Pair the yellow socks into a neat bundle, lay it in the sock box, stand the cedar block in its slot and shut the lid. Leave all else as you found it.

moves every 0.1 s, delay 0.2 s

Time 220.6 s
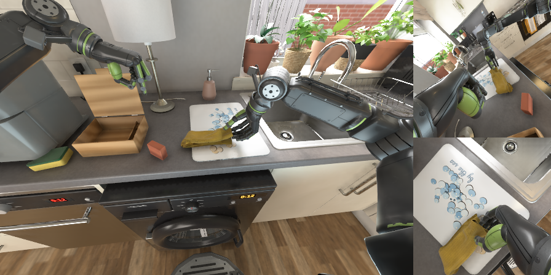C542 R522580352426567508565567536025t515527624i521566625m504566625r487566622l472567610e603549300 L451542350526596503404526490000t521456580i517452625m506456574r490460566l478461560e393529284 E494542

R513486497506492496500
R513485497508490495500r500502500
R513487498508490495500
R509492499505494497500
hold
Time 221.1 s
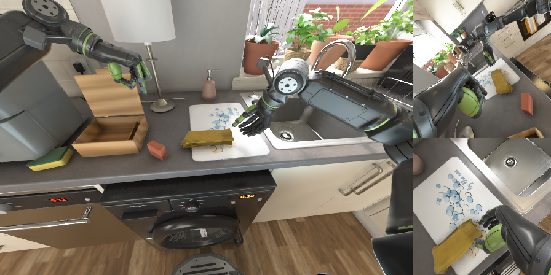C542 R529574351429571505563560550034t515523624i521572625m504572625r487572622l473574610e608547295 L451542351526596503404526490000t521456580i517452625m506456574r490460566l478461560e393529284 E494542

R500499499
R500499499
R500498499500499499500t500495500i500504500m500504500r500504500l500504500
R497497499504494497500
R494495499508489495500
R493494499509487494500
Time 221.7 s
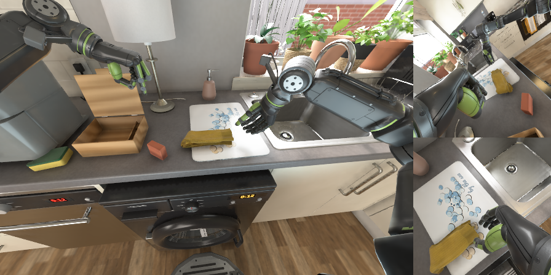C542 R531573351431572504562557554036t515522624i521573625m504573625r487573622l473576610e609547294 L451542351526597503404526490000t521456580i517452625m506456574r490460566l478461560e393529284 E494542

R493493499509486494500
R493493499509486493500e497494502
R494493499509487493500
R494493499509487494500
R493494499509486494500
